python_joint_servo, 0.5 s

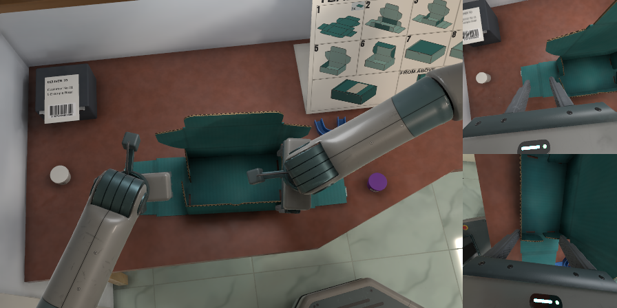R joints 80 -9 -107 89 -112 77 -148, 505 191 64, 21 2 -98, 93 -30 20, 106. L joints 45 75 -59 110 68 -62 24, 567 464 106, 35 -10 -93, -20 -98 3, 51. Torso joints 834. Base. Camera 254 376 1072, 32 -9 -94, -26 -96 0
right.servo_j([1.401, -0.159, -1.859, 1.560, -1.963, 1.337, -2.590])
right.gripper.move(0.106)
left.servo_j([0.794, 1.304, -1.035, 1.925, 1.190, -1.074, 0.427])
left.gripper.move(0.051)
torso.move(0.834)
base.move(0.000, 0.000, 0.000)

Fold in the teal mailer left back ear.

right.servo_j([1.385, -0.150, -1.857, 1.537, -1.941, 1.321, -2.621])
right.gripper.move(0.105)
left.servo_j([0.957, 1.083, -1.115, 1.526, 1.337, -1.454, 0.189])
left.gripper.move(0.080)
